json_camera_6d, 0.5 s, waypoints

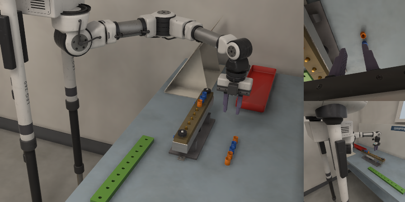R 279 29 1369, -1 88 48, 93 18 -31, 33. Base. Camera 797, 3 -88 -47
{"arm": {"position": [0.279, 0.029, 1.369], "rotation": [0.358, -0.441, 0.823, 0.934, 0.181, -0.308], "gripper": 0.033}, "base": [0.000, 0.000, 0.000]}

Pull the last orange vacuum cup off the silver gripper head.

{"arm": {"position": [0.191, -0.015, 1.413], "rotation": [0.356, -0.441, 0.824, 0.934, 0.186, -0.305], "gripper": 0.033}, "base": [0.000, 0.000, 0.000]}
